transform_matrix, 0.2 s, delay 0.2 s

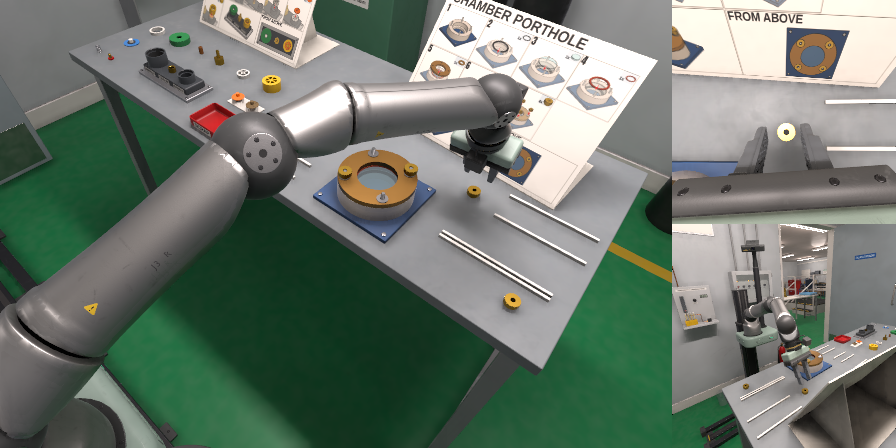R 828 -147 70, 42 4 -91, 9 -100 0, 37. Base. Camera 174 -328 621, 50 41 -76, 66 -75 2
matrix: 0.904 0.086 0.418 0.828 0.078 -0.996 0.036 -0.147 0.420 0.000 -0.908 0.070; gripper: 0.037
base: 0.000 0.000 0.000

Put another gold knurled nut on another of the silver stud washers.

matrix: 0.905 0.086 0.417 0.829 0.078 -0.996 0.036 -0.147 0.419 0.000 -0.908 0.038
